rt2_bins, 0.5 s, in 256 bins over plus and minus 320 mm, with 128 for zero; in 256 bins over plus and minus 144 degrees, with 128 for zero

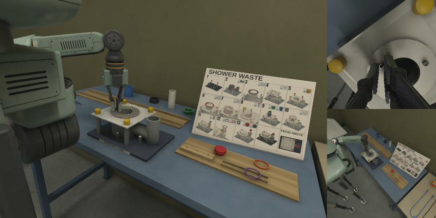R 546 102 969, 0 0 -100, 82 -57 0, 8. Base. Camera 40 -398 1252, 81 46 -37, 52 -85 7

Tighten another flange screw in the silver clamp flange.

0 127 131 128 128 128 71 255 128 128 128
